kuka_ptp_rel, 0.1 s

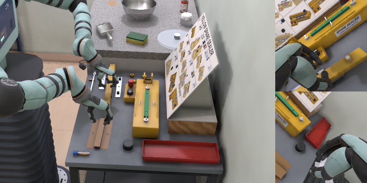R joints 71 69 -89 127 55 -77 115, 434 -206 953, 0 0 -100, 100 -2 0, 26, tips 12 20 104, 18 58 105, 3 58 105. L joints 52 46 -78 115 41 -83 123, 429 96 871, 2 -18 -98, -100 -7 -1, 8, tips 14 -25 91, 15 -54 92, 6 -36 62. Torso joints 323. Base. Camera 567 -1117 1769, -1 80 -60, 100 4 4

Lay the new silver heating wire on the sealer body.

L: PTP_REL {A1 -2.08, A2 2.56, A3 -0.50, A4 3.28, A5 -0.84, A6 -2.52, A7 1.10}
L: GRIP(11.2)
L: SET_thumb({thumb_x 0.1, thumb_y -2.7, thumb_z 1.0})
L: SET_index({index_x -0.7, index_y -1.0, index_z 1.0})
L: SET_middle({middle_x -1.0, middle_y 0.0, middle_z 1.0})
